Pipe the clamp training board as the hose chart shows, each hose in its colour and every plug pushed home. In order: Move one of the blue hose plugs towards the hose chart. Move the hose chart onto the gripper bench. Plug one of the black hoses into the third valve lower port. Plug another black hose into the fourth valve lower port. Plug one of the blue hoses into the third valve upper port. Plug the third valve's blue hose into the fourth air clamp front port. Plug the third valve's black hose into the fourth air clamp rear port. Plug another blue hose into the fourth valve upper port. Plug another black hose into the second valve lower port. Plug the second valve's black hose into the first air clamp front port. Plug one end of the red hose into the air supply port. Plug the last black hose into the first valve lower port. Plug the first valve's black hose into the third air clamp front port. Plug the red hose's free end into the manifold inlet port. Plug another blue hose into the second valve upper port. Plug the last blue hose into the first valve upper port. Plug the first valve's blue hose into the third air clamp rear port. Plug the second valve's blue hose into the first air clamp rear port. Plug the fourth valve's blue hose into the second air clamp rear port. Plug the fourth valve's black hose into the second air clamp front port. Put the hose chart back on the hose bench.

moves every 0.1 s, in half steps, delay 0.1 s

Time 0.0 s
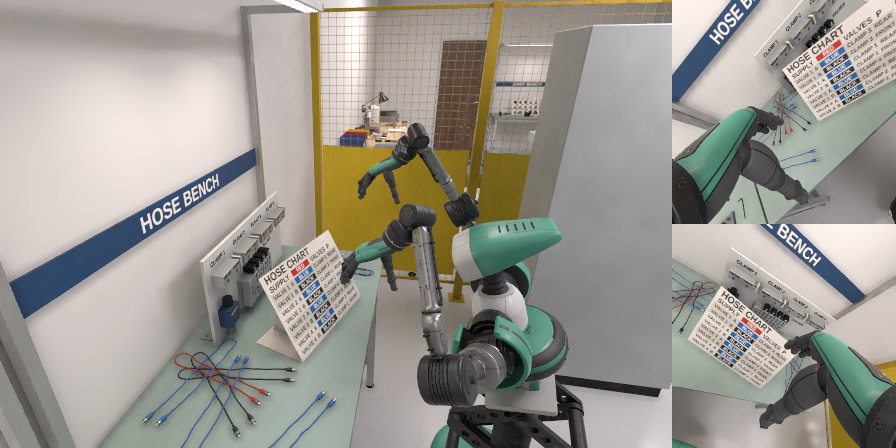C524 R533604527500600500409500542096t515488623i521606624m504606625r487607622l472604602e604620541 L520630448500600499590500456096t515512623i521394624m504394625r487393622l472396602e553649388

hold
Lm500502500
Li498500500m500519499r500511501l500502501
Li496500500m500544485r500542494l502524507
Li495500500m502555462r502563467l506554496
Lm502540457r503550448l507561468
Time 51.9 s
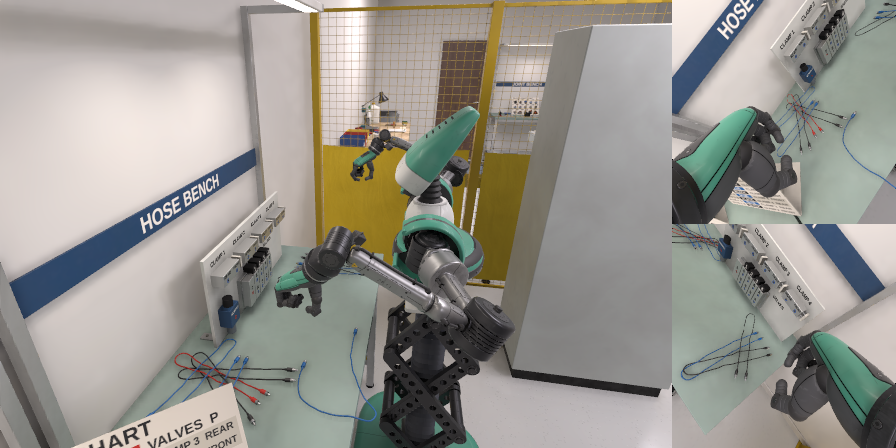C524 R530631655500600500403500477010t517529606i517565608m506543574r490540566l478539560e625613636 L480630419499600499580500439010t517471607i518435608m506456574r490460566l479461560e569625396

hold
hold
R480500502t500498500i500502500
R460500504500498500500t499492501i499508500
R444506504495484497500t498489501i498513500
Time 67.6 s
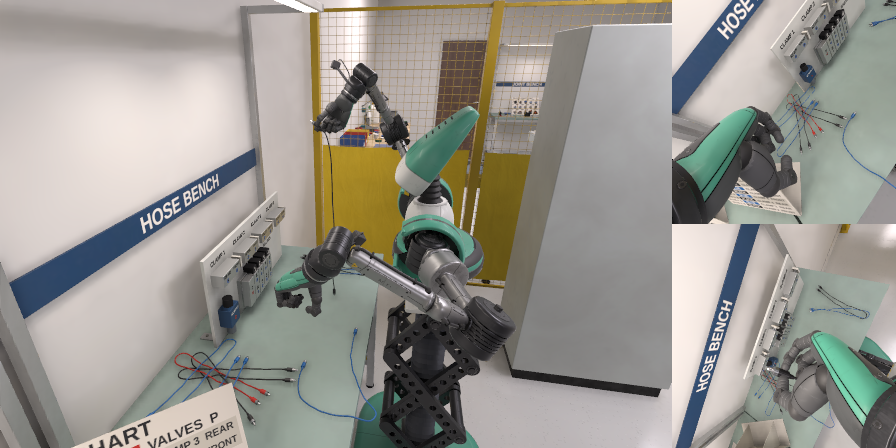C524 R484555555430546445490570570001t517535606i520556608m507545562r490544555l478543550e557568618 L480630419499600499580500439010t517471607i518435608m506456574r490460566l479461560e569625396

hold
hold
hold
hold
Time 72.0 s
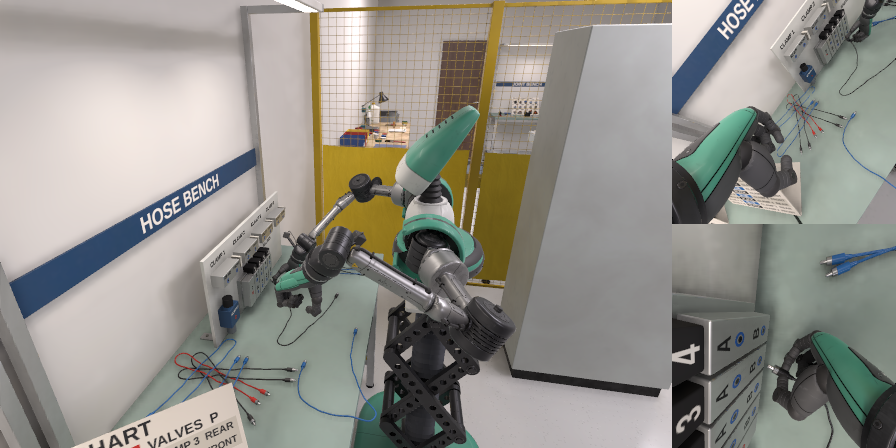C524 R436714575429545446512583555001t518535606i519556608m507545562r489543555l478542550e528629627 L480630419499600499580500439010t517471607i518435608m506456574r490460566l479461560e569625396

Rt501507497
hold
hold
R495502503
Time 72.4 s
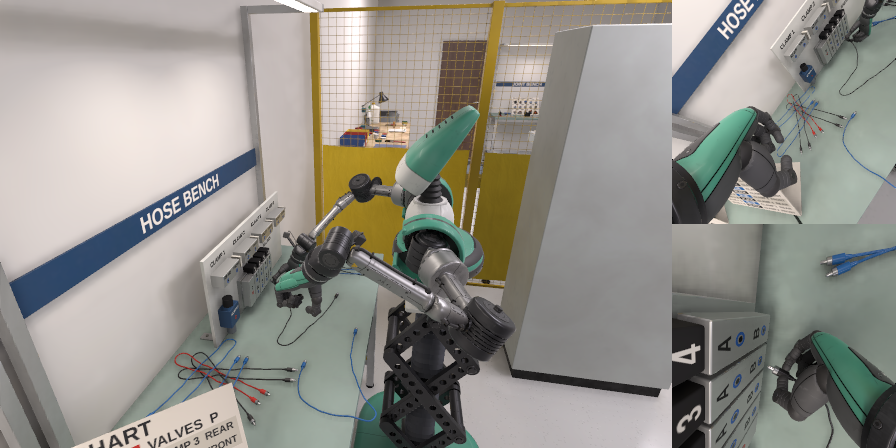C524 R436714575429545446512583555001t518535606i519556607m507545562r489543555l478543550e528629627 L480630419499600499580500439010t517471607i518435608m506456574r490460566l479461560e569625396

R489504506
R485504507
R487504507500502498500
R491502504
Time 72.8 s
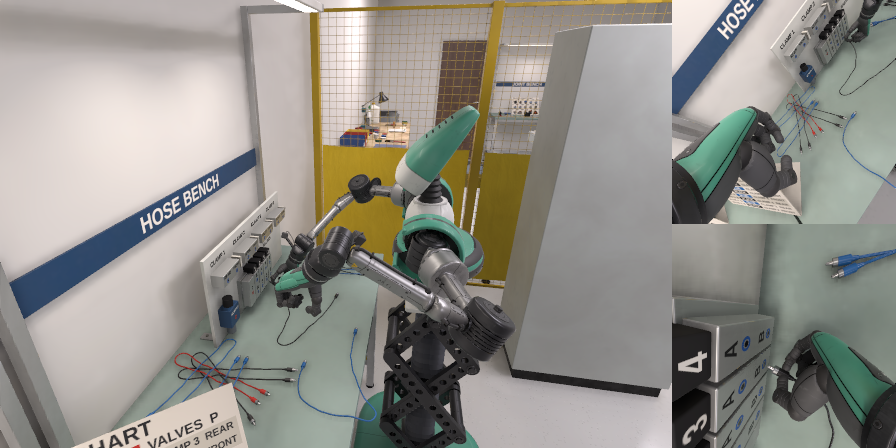C524 R434715577429546446512583554001t518535606i519556607m507545562r489543555l478543550e527630625 L480630419499600499580500439010t517471607i518435608m506456574r490460566l479461560e569625396

R493500504
R493500504
R493500504
R495498507
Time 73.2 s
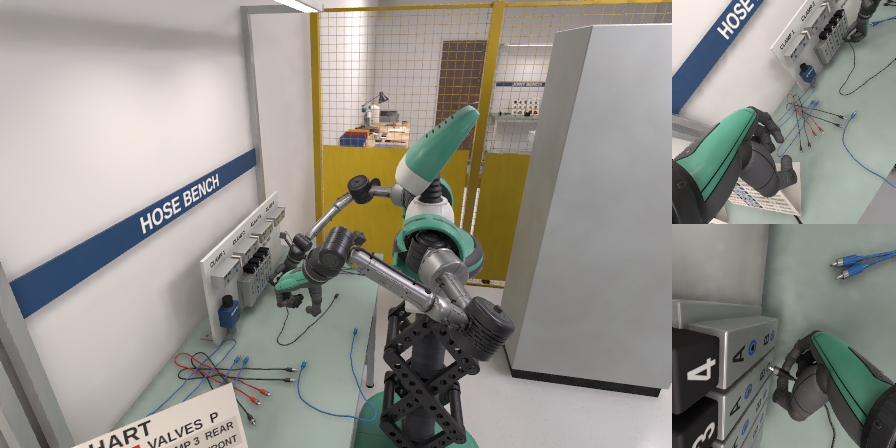C524 R432715577429546447513583554001t518535606i519556607m507545562r489543555l478543550e526630625 L480630419499600499580500439010t517471607i518435608m506456574r490460566l479461560e569625396

R496494511t501510495i502490493m500500501r500500501l500499501
R497492513t502512495i503488492
R497492513t503514493i503486490
R497492513t504516492i504485489
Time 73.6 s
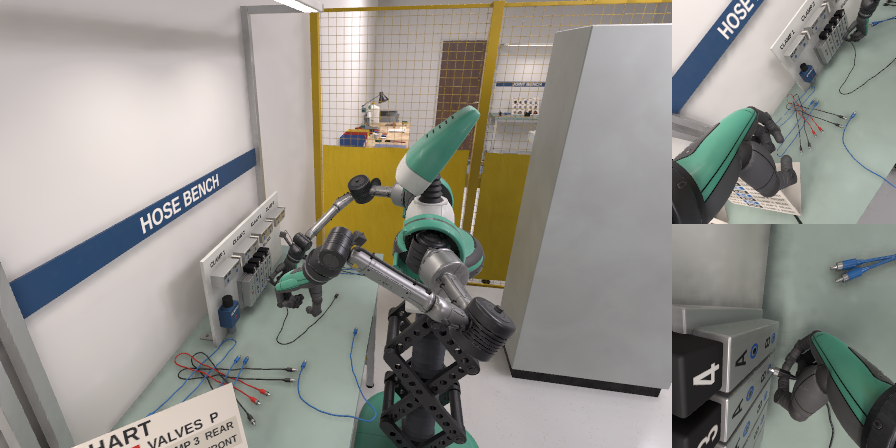C524 R432714578429546447513583554001t517535606i519556607m507545563r490543556l478542551e527630625 L480630419499600499580500439010t517471607i518435608m506456574r490460566l479461560e569625396

R497492513t504518490i504483487e501490504
R495490515t504519489i504482487
R495490515
hold
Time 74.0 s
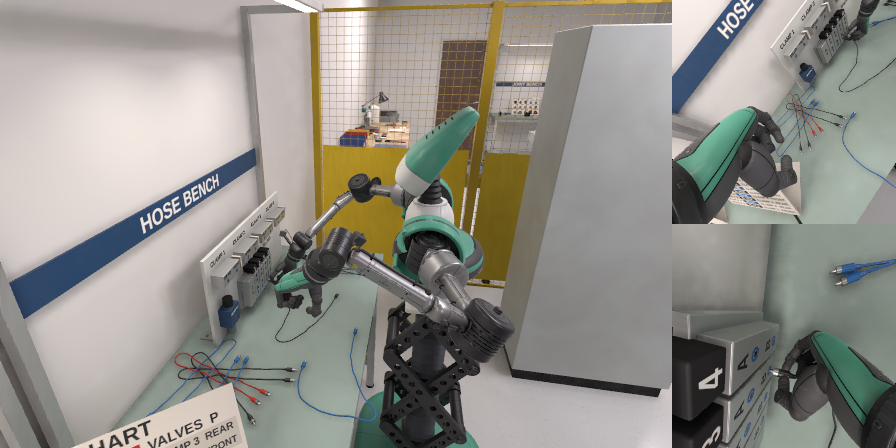C524 R433713580429546446513583554001t516535606i519556608m507545563r490543556l478542551e527629626 L480630419499600500580500439010t517471607i518435608m506456574r490460566l479461560e569626396

hold
hold
hold
R491496508
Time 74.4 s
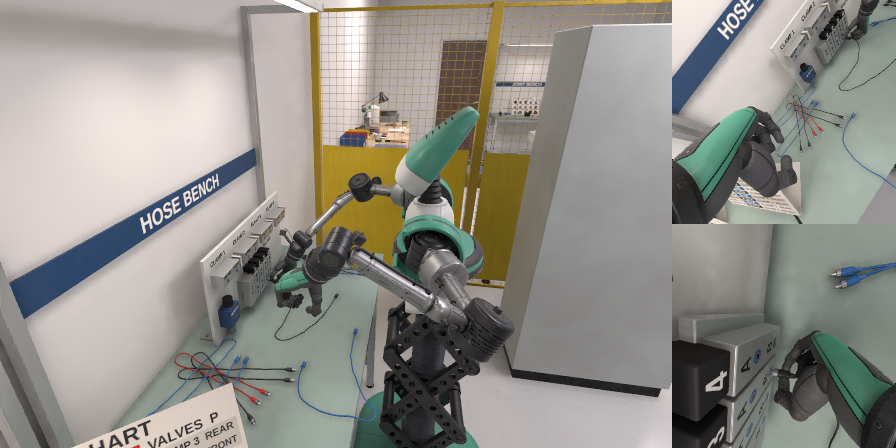C524 R433713580429546446513583554001t516535606i519556608m507545563r490543556l478542551e527628626 L480630419499600499580500439010t517471607i518435608m506456574r490460566l479461560e569626396

R488498511
R484496510
R482498510
R478498511
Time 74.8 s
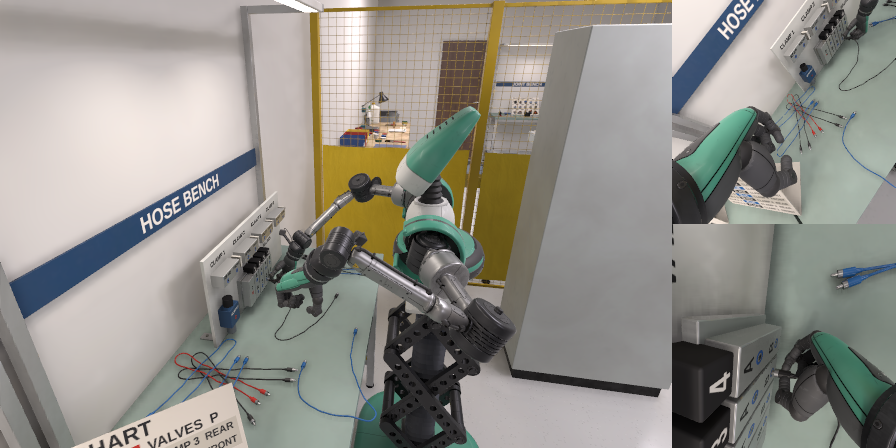C524 R432713580429546446513583554001t515535606i519556608m507545563r490543556l478542551e527629625 L481630419499600499580500439010t517471607i518435608m506456574r490460566l479461560e569626396

R478498511
R482498510
hold
R490498510
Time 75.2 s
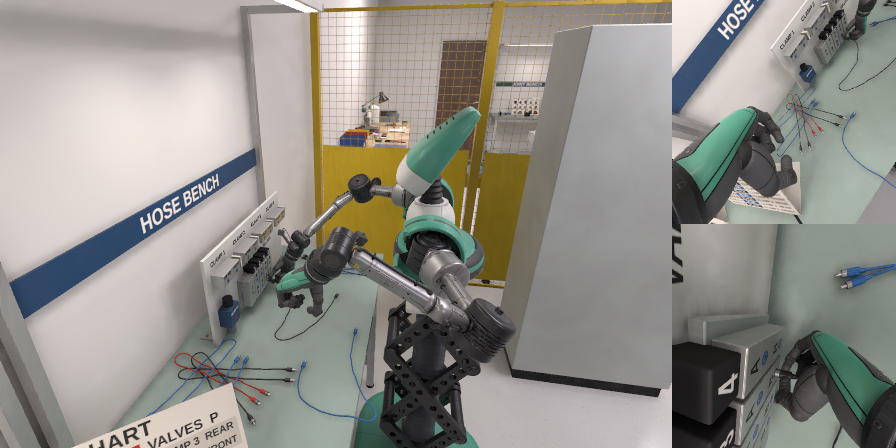C524 R431713580429546447513583554001t515535606i519556608m507545563r490543556l478542551e526629625 L481630419499600500580500439010t517471607i518435608m506456574r490460566l479461560e569626396

R494498509
R500498508
R506498507
hold
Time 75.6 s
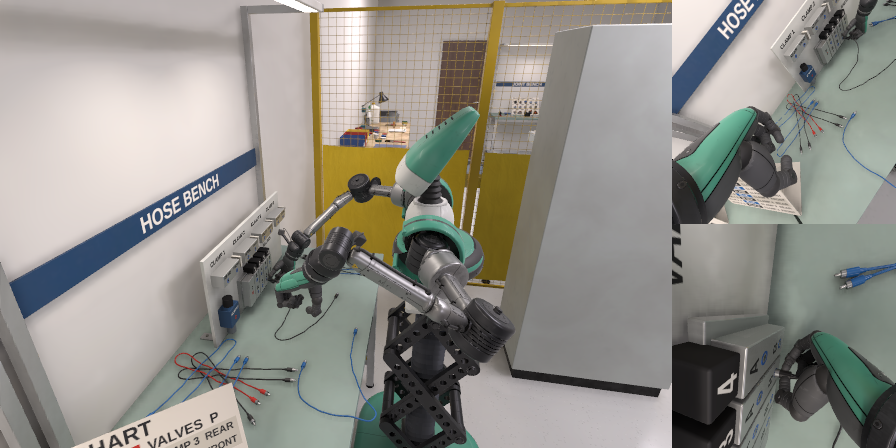C524 R431713580429546447513583554001t515535606i519556608m507545563r490543556l478542551e527629626 L480631419500600499580500439010t517471607i518435608m506456574r490460566l479461560e569626396

R505500505
hold
Rt504519488
R500498502
hold
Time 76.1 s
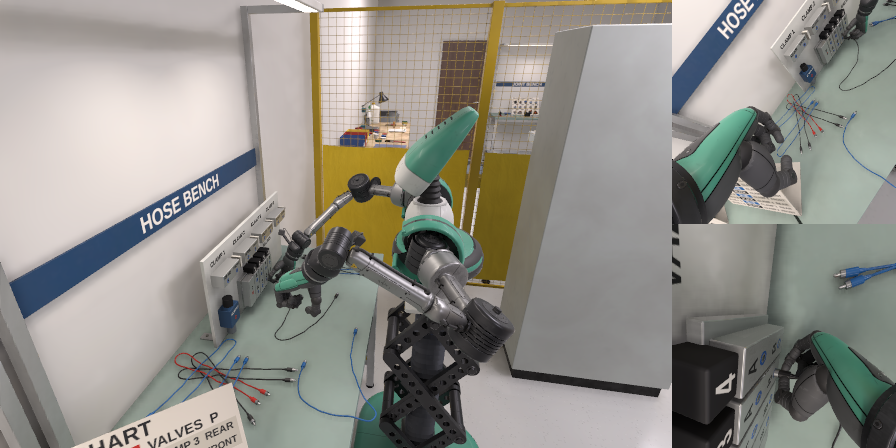C524 R431713580429546447513583554001t516535606i519556608m507545563r490543556l478542551e527629626 L480630419500600499580500439010t517471607i518435608m506456574r490460566l479461560e569626396

R502498502
hold
R500500500
hold
hold
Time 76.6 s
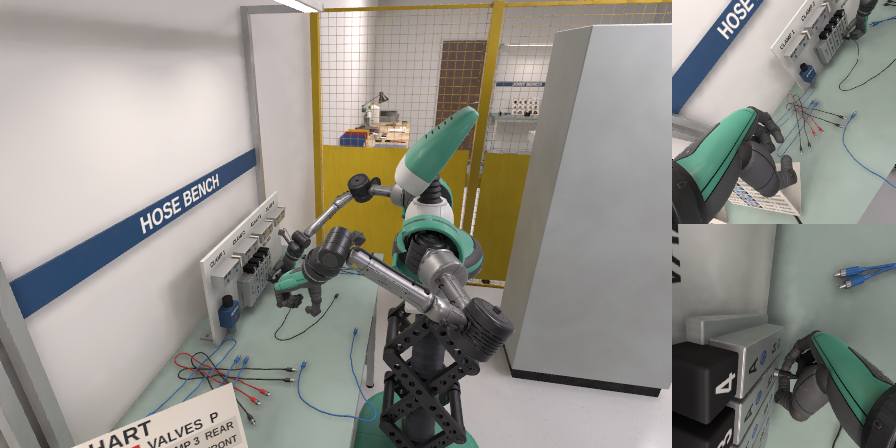C524 R431713580429546447513583554001t516535606i519556608m507545563r490543556l478542551e527629625 L480630419499600499579500439010t517471607i518435608m506456574r490460566l479461560e569626396

hold
Rt504518489i504483487
Rt502509495i502491495
Rt500499500i500499500
R500498502i500501500
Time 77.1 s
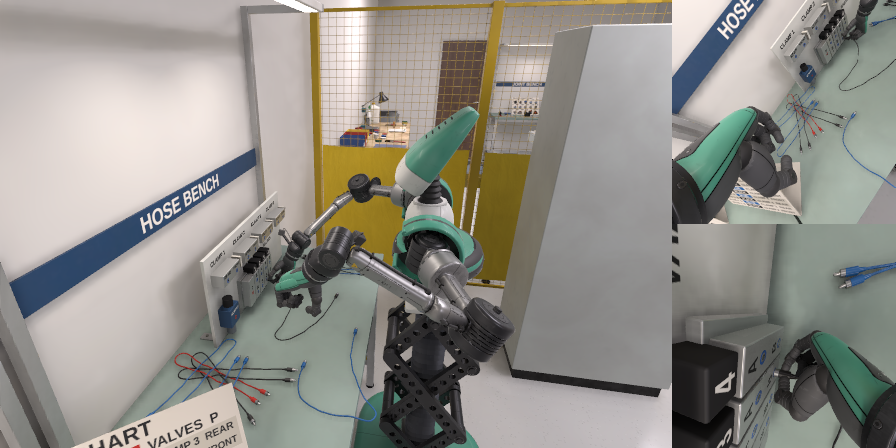C524 R431713580429546447513583554001t516535606i519556609m507545563r490543556l478542551e527629625 L480630419499600499580500439010t517471607i518435608m506456574r490460566l479461560e569626396

Rt500498500i500502500
Rt500498500i500502499
Rt500496500i499503499
Rt501494501i499507499m500499505r500500503l500500502
Rt501497500i499506500m500499506r500498506l501498505
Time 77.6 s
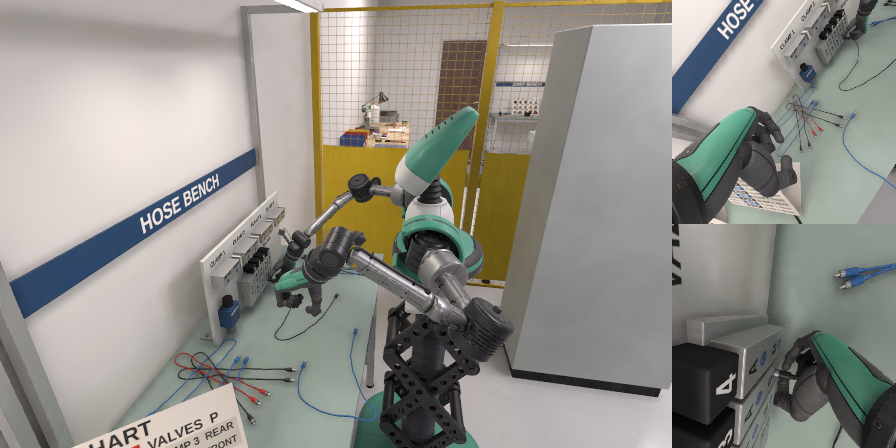C524 R431713580429546447513583554007t516531606i518560608m507545563r490543556l477542551e527629626 L480630419499600499580500439010t517471607i518435608m506456574r490460566l479461560e569626396

Rt501499500m500500506r500499503l501499503
Rt501501500m500500506r500498505l501499505
R513494501498498498500m500499505l501499504
R532484506495496497500r500498503
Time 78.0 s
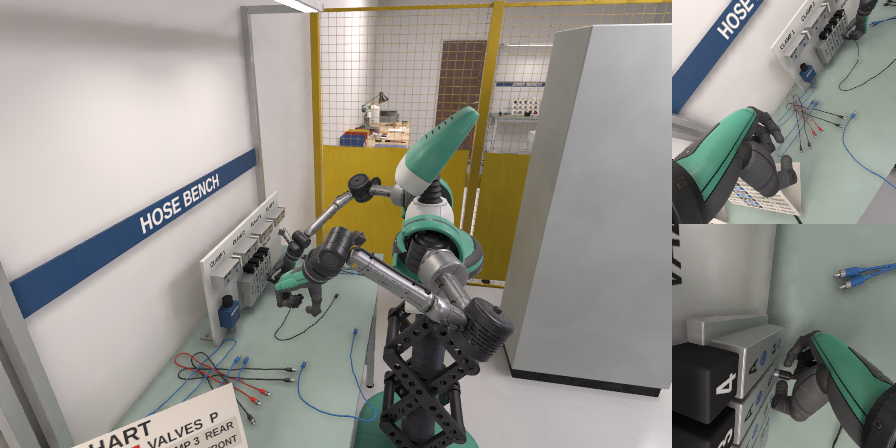C524 R431713580429546447513583554011t517529607i518565608m507544571r490541562l478540557e527629626 L480630419499600499580500439010t517471607i518435608m506456574r490460566l479461560e569626396

R549464510491492496500m500500502r500500502
R559446506486488491500r500500502l500500501
R561418499483480489500
R563394491484474491500
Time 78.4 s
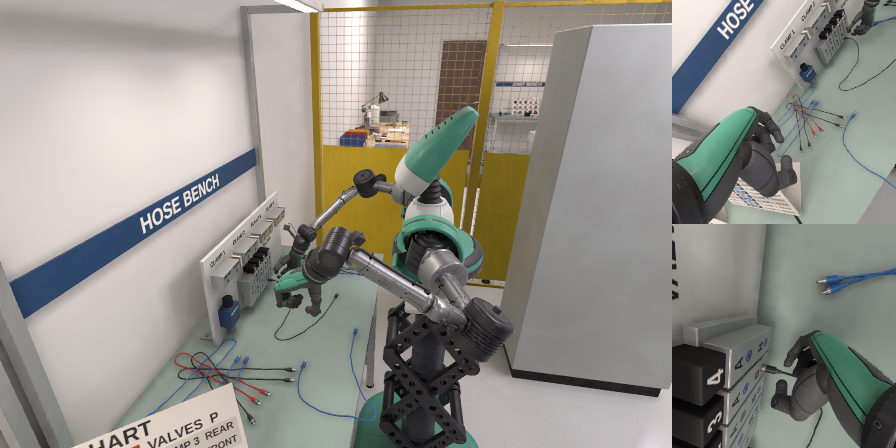C524 R441705581435545439514586549010t517529607i518565608m507544574r490540565l478539559e537623636 L480630419500600499580500439010t517471607i518435608m506456574r490460566l479461560e569626396

R565380486487470495500
R562376485489468498500
R558374486492466502500e560470530
R556370486497466505500e558470523
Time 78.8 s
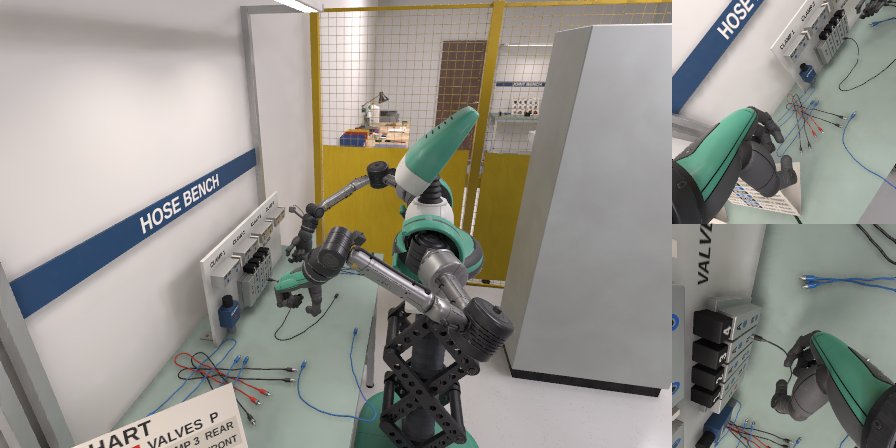C524 R455681578449541424507590544010t517529607i518565608m507544574r490540566l478539560e551617644 L480630419500600499580500439010t517471607i518435608m506456574r490460566l479461560e569626396

R556368484502464508500e553470517
R558372484506460511500
R554384483511460514500
R548400484513462516500
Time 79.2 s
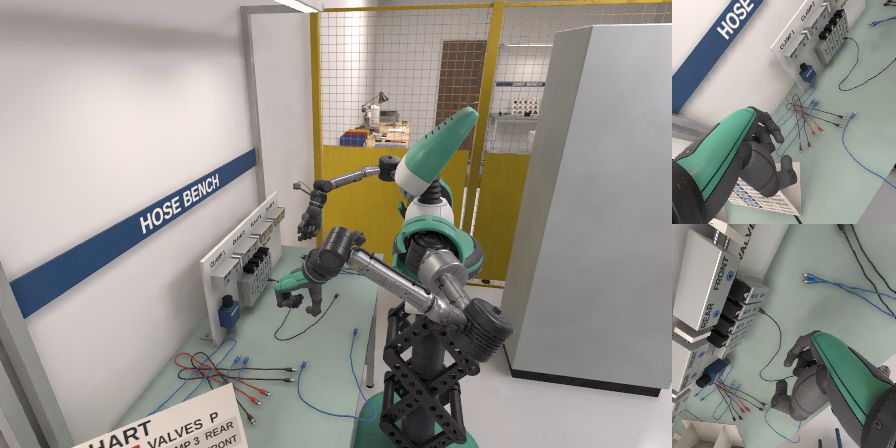C524 R466658575465540415493589545010t517529607i518565608m507544574r490540566l478539560e559613646 L480630419500600499580500439010t517471607i518435608m506456574r490460566l479461560e569626396

R542426485513470512500
R538450488509480506500
R527474492505490503500
R514488497
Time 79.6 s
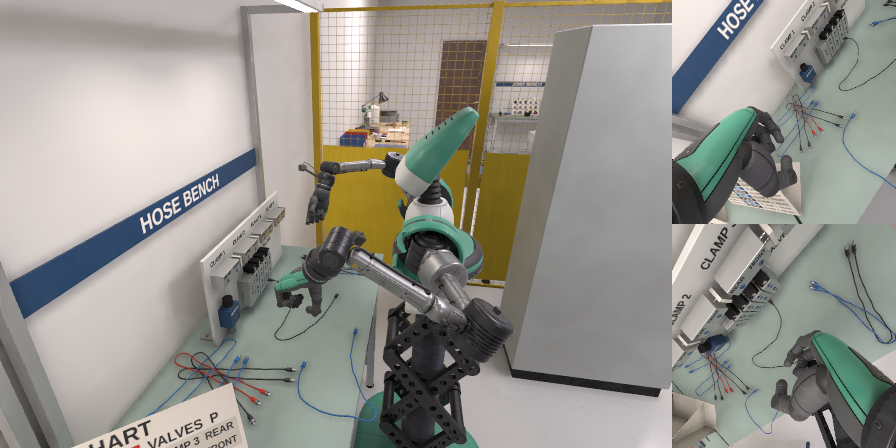C524 R476641572479546413475583550010t517529607i518565608m507544574r490540566l478539560e564610647 L480630419499600499580500439010t517471607i518435608m506456574r490460566l479461560e569626396

hold
hold
hold
B500503500
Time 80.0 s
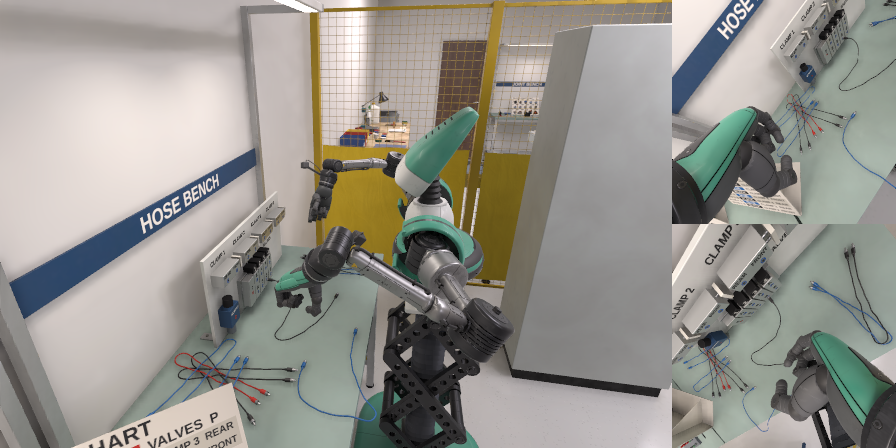C524 R477641572480546413475583550010t517529607i518565608m507544574r490540566l478539560e564610647 L480630419499600499580500439010t517471607i518435608m506456574r490460566l479461560e569626396

B500511500
B500521500
B501532500
B501541500
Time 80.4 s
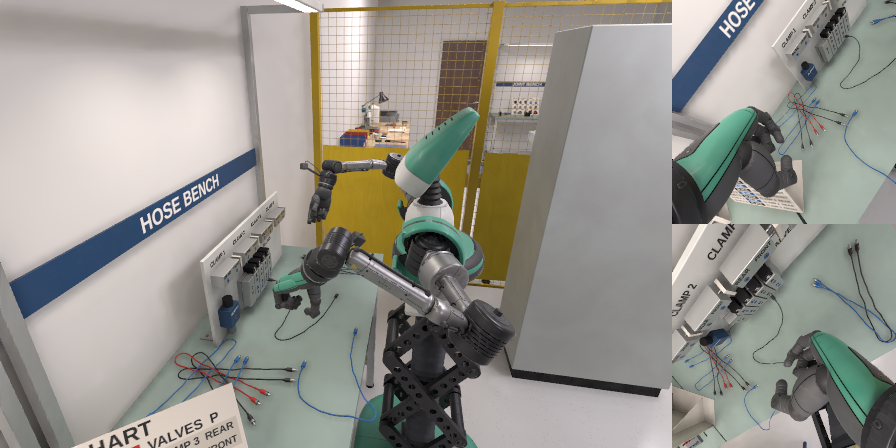C524 R476641566480545413474583549010t517529607i518565608m507544574r490540566l478539560e563610640 L479630413499600499580500439010t517471607i518435608m506456574r490460566l479461560e567626389

B501547500
B501551500
B501552499
B500551499
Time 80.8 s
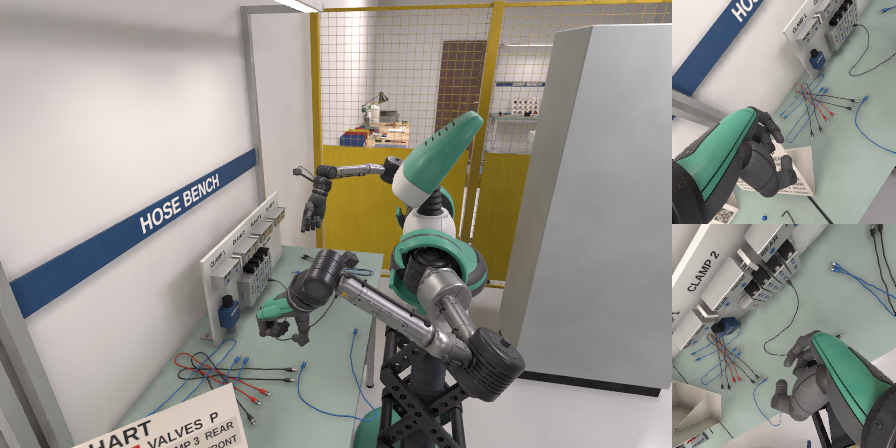C524 R471641545480546413475583550010t517529607i518565608m507544574r490540566l478539560e558610620 L474630392499600499579500439010t517471607i518435608m506456574r490460566l479461560e562626369

B500546500
B501540500
B501531500
B500522500
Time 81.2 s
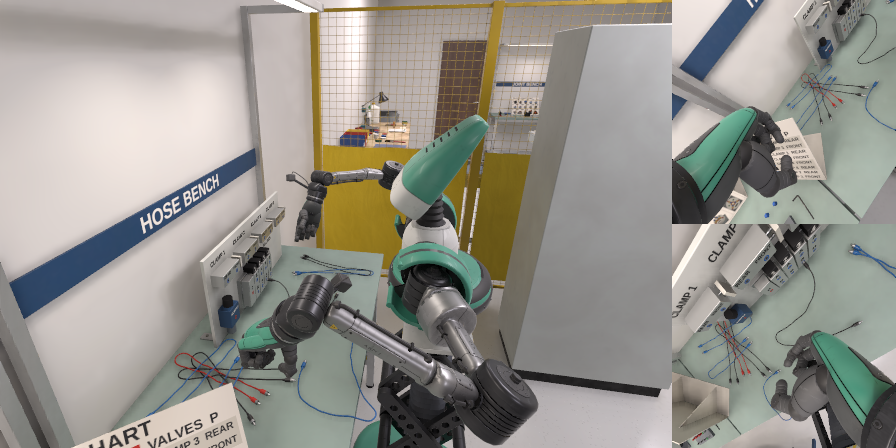C524 R467641528480546414475583550010t517529607i518565608m507544574r490540566l478539560e555610604 L470631375500600500579500439010t517471607i518435608m506456574r490460566l479461560e559626353

hold
hold
hold
hold
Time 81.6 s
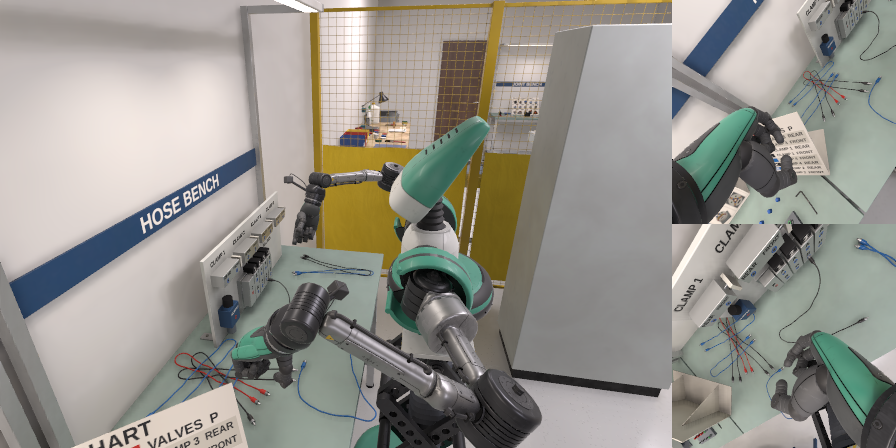C524 R467641526480545413475583550010t517529607i518565608m507544574r490540566l478539560e554610601 L470630374499600499579500439010t517471607i518435608m506456574r490460566l479461560e558626350

hold
hold
hold
hold
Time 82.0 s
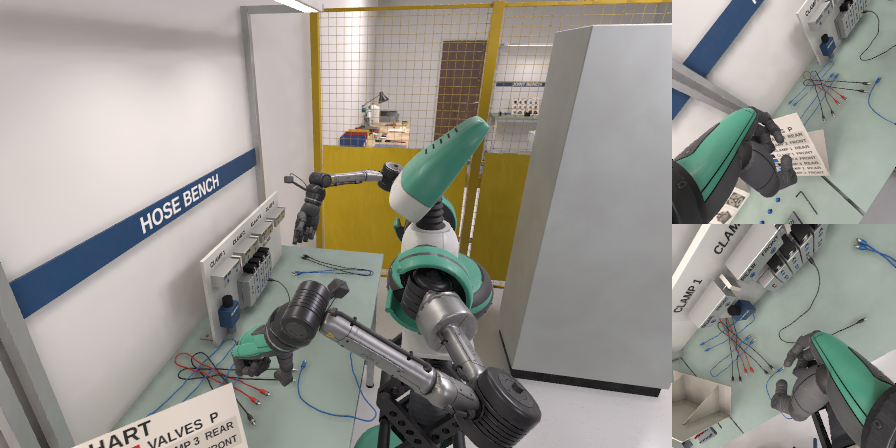C524 R467641526480546413475583550010t517529607i518565608m507544574r490540566l478539560e554610601 L469631373500600500579500439010t517471607i518435608m506456574r490460566l479461560e558626350

hold
hold
hold
R502500518502502500500t500495500i499505500
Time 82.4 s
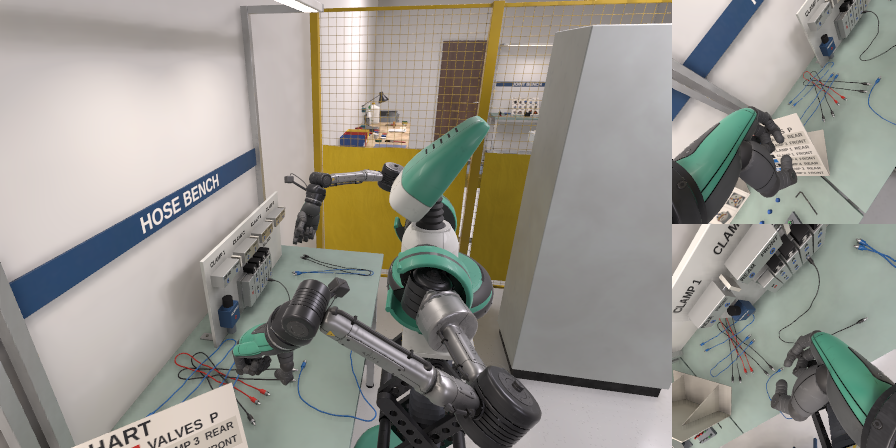C524 R467641526480545413475583550010t517529607i518565608m507544574r490540566l478539560e554610601 L470630374499600499579500439010t517471607i518435608m506456574r490460566l479461560e558626351

R502500540506506499500t499490501i498510500
R505506564513514495500t498485503i498515503
R507514582521520492500t497484511i498517512
R507526603527526490500t498486514i499513516
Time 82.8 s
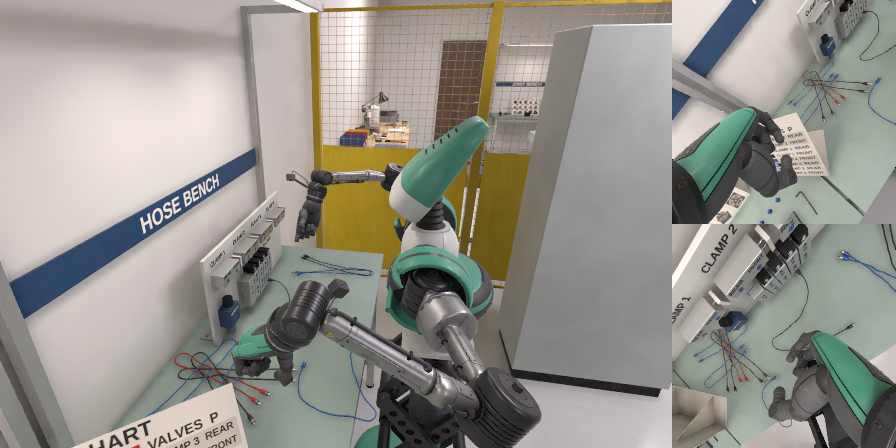C524 R468642538474553419482579558033t515514611i515581613m507544574r490540566l478539560e559612603 L470630373499600499579500439010t517471607i518435608m506456574r490460566l479461560e558626351

R508536617529528490500t501490513
R512544622529528490500t503494507i500503505
R512550624527524490500i500502502
R512554624525524493500t500499501
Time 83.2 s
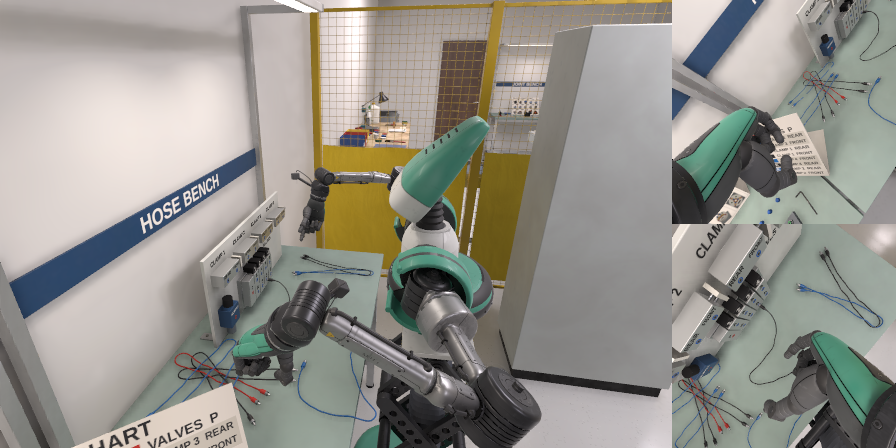C524 R469651563465569437499567574049t517503624i515590625m507544574r490540566l478539560e566616604 L470630373499600499579500439010t517471607i518435608m506456574r490460566l479461560e558626351

R511556620525524493500
R510558614525522491500t498500500
R510558612523522491500
R510560612523522493500
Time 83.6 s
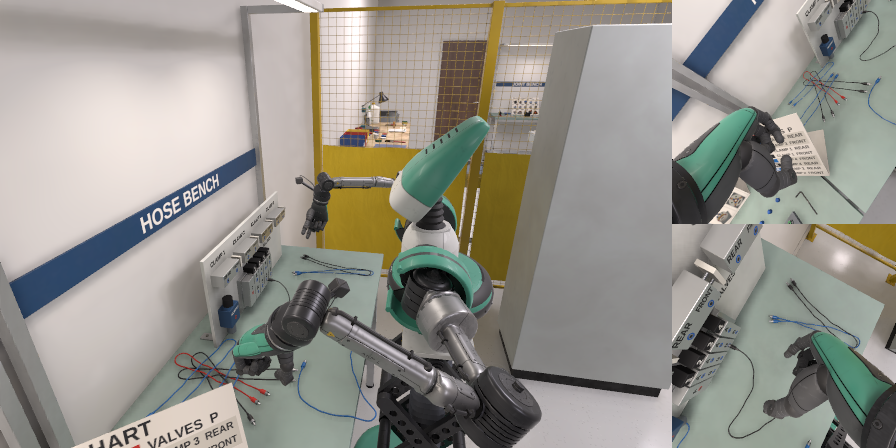C524 R471664588461580454515555583049t515503625i515591626m507544574r490540566l478539560e570620605 L470630373499600499579500439010t517471607i518435608m506456574r490460566l479461560e558626351

R512564612523522493500
R511568610523522493500e500504502
R511570610523522493500e494502501
R505570611525522493500e482500502
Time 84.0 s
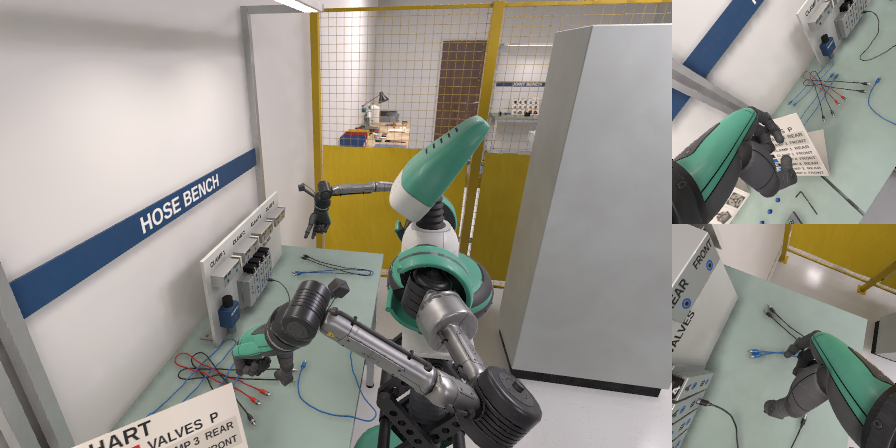C524 R473677611459587473530541586049t515503625i515591626m507544574r490540566l478539560e571621605 L470630373499600499579500439010t517471607i518435608m506456574r490460566l479461560e559625351

R503574612525522491500e467504501
R500574608525524493500e457502499
R500576606527526492500e446502495
R502578604529528492500
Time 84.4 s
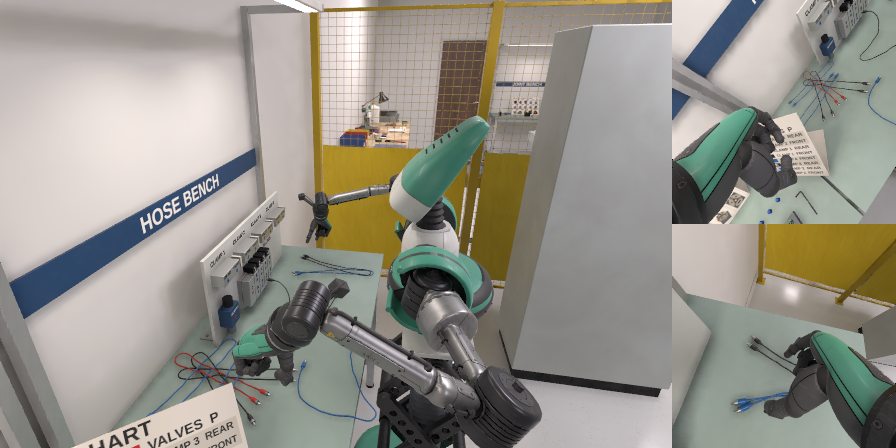C524 R474693634462592494546524586049t515503625i515591626m507544574r490540566l478539560e563622604 L470630373500600499579500439010t517471607i518435608m506456574r490460566l479461560e558626351

R502580598530528489500
R503576583530528489500
R502570565529526492500e428540477
R501560543520516496500e442538479
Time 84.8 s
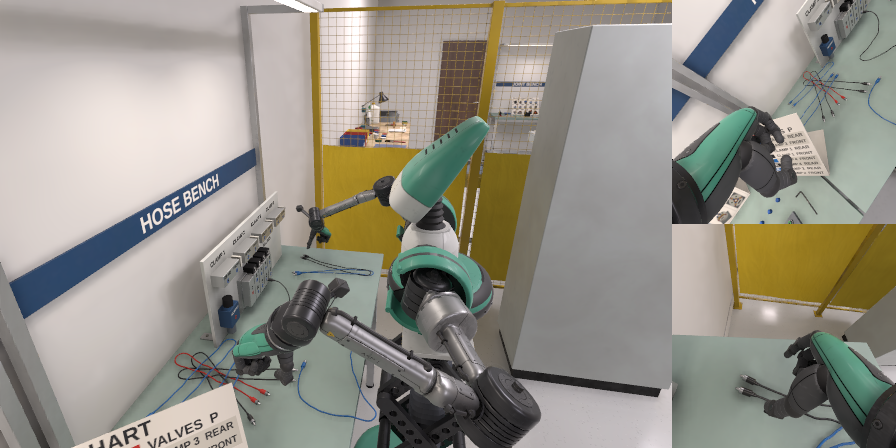C524 R475708653470593519563504578049t515503625i515591626m507544574r490540566l478539560e547626601 L470630373499600499579500439010t517471607i518435608m506456574r490460566l479461560e558626351

R503550524510508498500e464532485
R502526510
R502512502502502500500
hold
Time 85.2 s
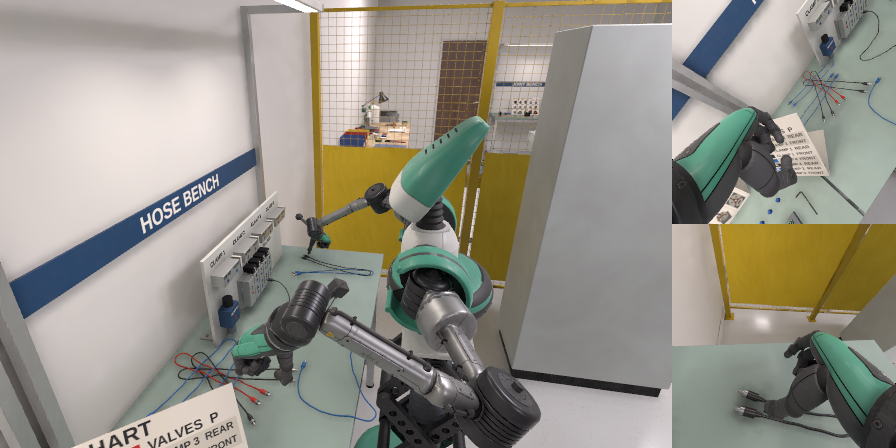C524 R476715656472593524566500576049t515503625i515591626m507544574r490540566l478539560e543631599 L470630373499600499579500439010t517471607i518435608m506456574r490460566l479461560e558626351

hold
R489510506
R481520514502498500500
R476528520
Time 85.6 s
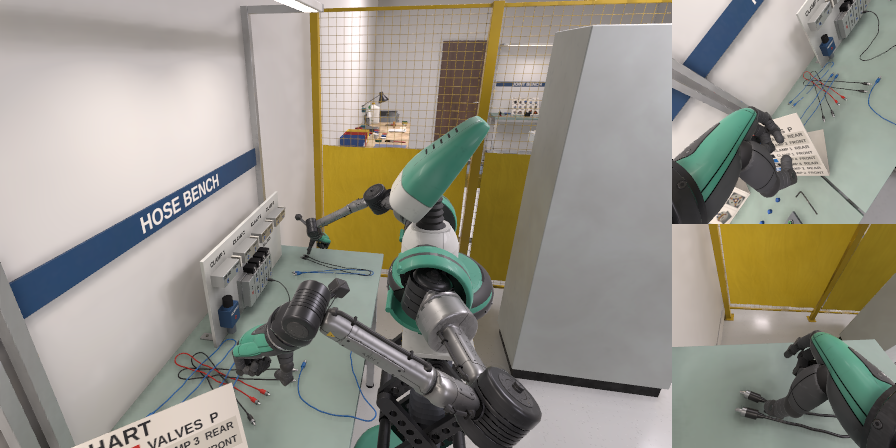C524 R474717658472593525565499576049t515503625i515591626m507544574r490540566l478539560e539633597 L470630373499600499579500439010t517471607i518435608m506456574r490460566l479461560e558626351

R480528521500498500500
R486528513
R497528507
R503518505
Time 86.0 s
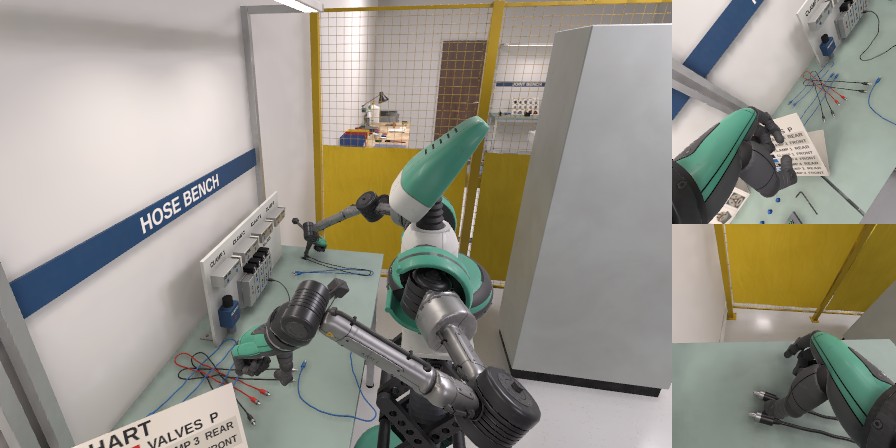C524 R471723661472593525565499576050t515503625i515591626m507544574r490540566l478539560e534638593 L469630373499600499579500439010t517471607i518435608m506456574r490460566l479461560e558626351

R506510507
R506512509t500504496i500498496
R505516513t500506494i500495492
R505520515t499507493
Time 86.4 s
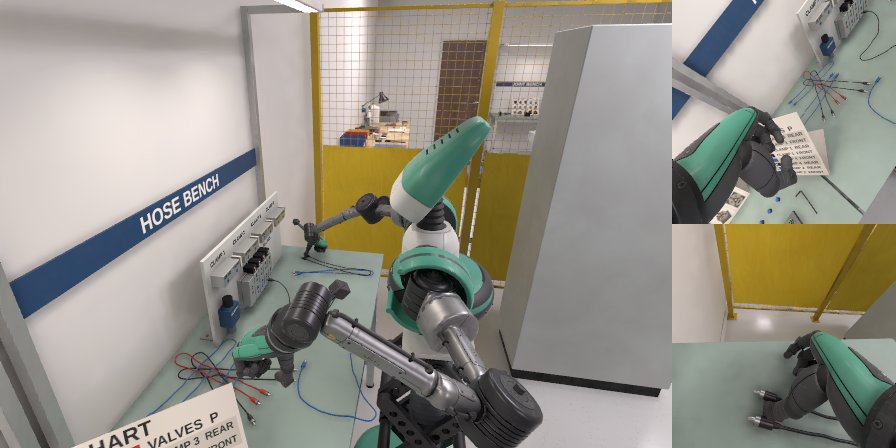C524 R472723662472593525565499576047t517504621i515587622m507544574r490540566l478539560e533639592 L470631373499600500579500439010t517471607i518435608m506456574r490460566l479461560e558626351

R502522512t498508491i500496492
R504524509t497507491i500496493
R499524506t498509490i500495491
Rt499508494i501490494
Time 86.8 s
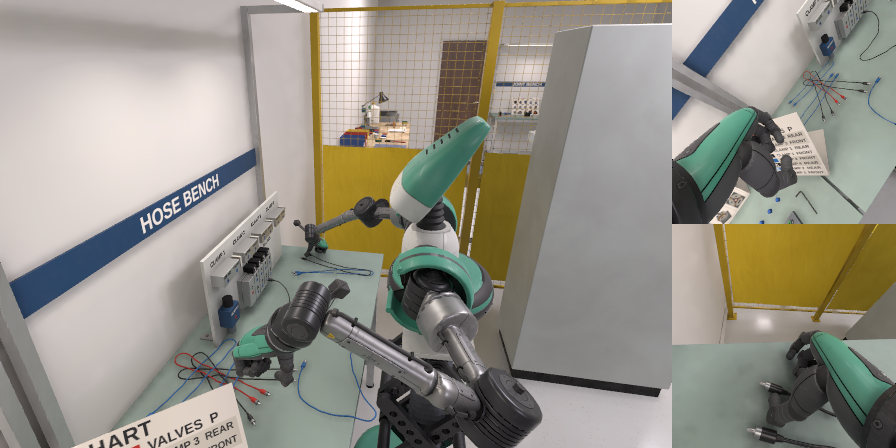C524 R472726664472593525565499576034t517513610i516581611m507544574r490540566l478539560e531643590 L470631373499600500579500439010t517471607i518435608m506456574r490460566l479461560e558626351

R498512500t500507497i501488497
Rt500510499i501489499
Rt500511500i500495500
Rt500508500i500498500
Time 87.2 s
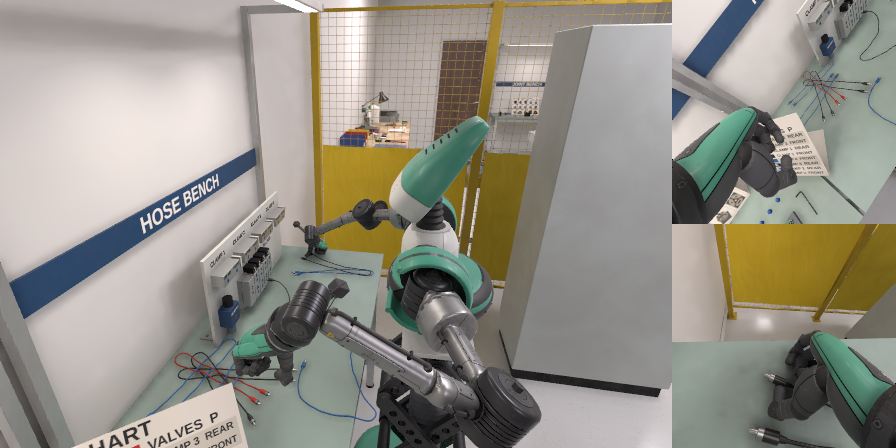C524 R471727664472593525565499576017t518524606i517568607m507544574r490540566l478539560e531644589 L470630373499600499579500439010t517471607i518435608m506456574r490460566l479461560e558626351

Rt499503499i501493498m500500499r500500499l501500499
Rt500510496i503485493m500500497r500500497l501500497
Rt501516493i504480490
Rt501515494i502488494m500500497r500500497l501500497
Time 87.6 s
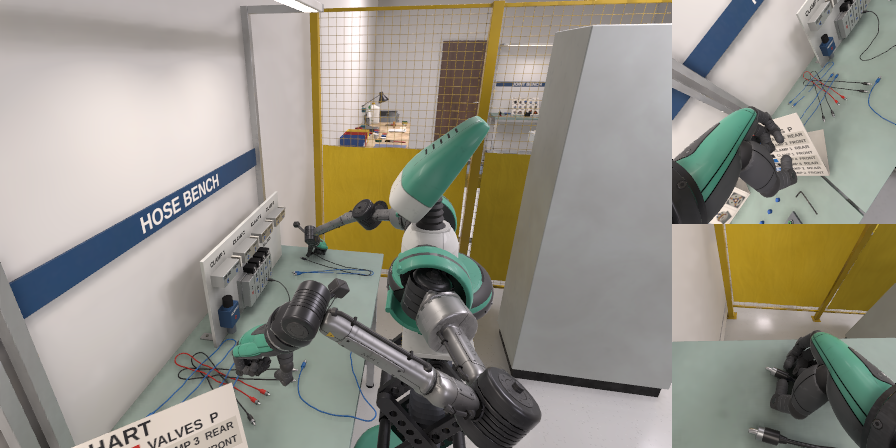C524 R471728664472593525565499576002t518533604i519556603m507544572r490540563l479539557e531644589 L470630373499600499579500439010t517471607i518435608m506456574r490460566l479461560e558626351

Rt500508498i501492499m500500497r500500497l501501497
Rt500503499i501496500m500500497
R498500502500502500500t499498501i500499501m500500497r500500497l500500498
R493502506500506500500t499493502i499504502m500500497r500501497l500500498
